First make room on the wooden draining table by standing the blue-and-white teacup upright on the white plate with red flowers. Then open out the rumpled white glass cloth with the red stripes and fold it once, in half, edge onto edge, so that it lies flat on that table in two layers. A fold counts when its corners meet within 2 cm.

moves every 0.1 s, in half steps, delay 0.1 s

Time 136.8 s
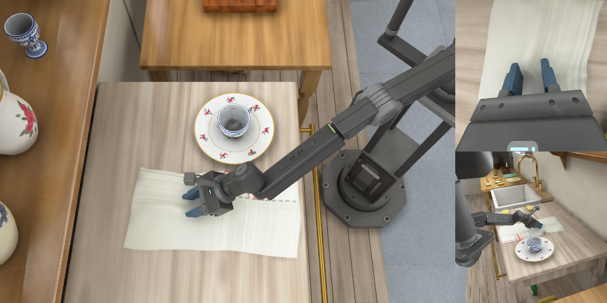C566 R470756324424563482478500597035

hold
hold
R500502500500500500490
hold
hold
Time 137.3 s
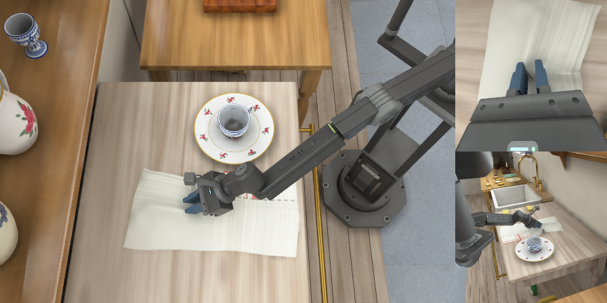C566 R470756324424563482478500597016

hold
R500502500500500500492
hold
hold
hold
R500502500500500500495
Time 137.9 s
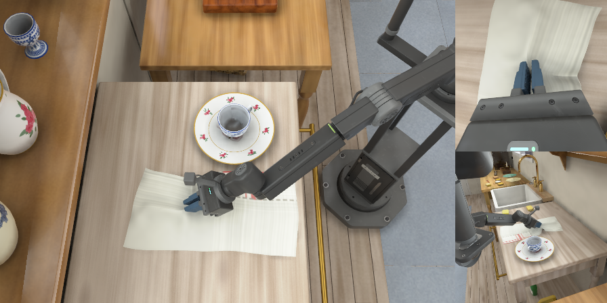C566 R470756324424563482478500597007

hold
hold
hold
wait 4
R502492501
R504480501501498498500
